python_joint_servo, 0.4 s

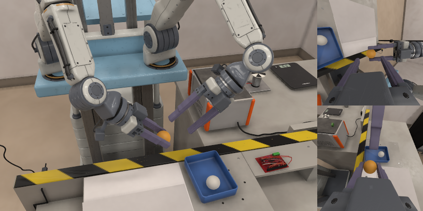R joints -17 31 109 66 48 -123, 675 110 165, 0 71 -71, 100 0 0, 39. L joints 20 27 104 43 74 -43, 677 162 210, -1 -70 -71, 0 -71 70, 65. Torso joints 770. Camera 1184 -3 700, -76 15 -63, 20 98 0
right.servo_j([-0.302, 0.534, 1.903, 1.154, 0.830, -2.144])
right.gripper.move(0.039)
left.servo_j([0.356, 0.474, 1.815, 0.756, 1.288, -0.744])
left.gripper.move(0.065)
torso.move(0.770)

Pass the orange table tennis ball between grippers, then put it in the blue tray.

right.servo_j([-0.302, 0.534, 1.903, 1.152, 0.831, -2.142])
right.gripper.move(0.038)
left.servo_j([0.345, 0.474, 1.828, 0.765, 1.273, -0.748])
